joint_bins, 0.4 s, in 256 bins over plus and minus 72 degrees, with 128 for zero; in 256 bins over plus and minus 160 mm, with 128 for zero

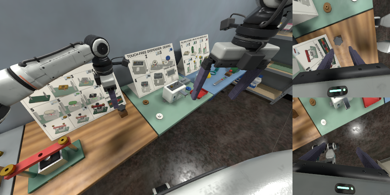R joints -6 117 28 122 -56 92 -123, 321 -330 1047, 0 0 -100, -28 -96 0, 128. L joints 90 8 -81 67 87 -98 -24, 529 25 921, -1 0 -100, -99 -12 1, 61. Torso joints 314. Base. Camera 148 -25 1287, 68 -22 -70, -30 -95 0

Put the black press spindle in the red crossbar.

128 128 128 128 128 128 128 255 123 118 126 113 123 134 138 122 128 128 128 128
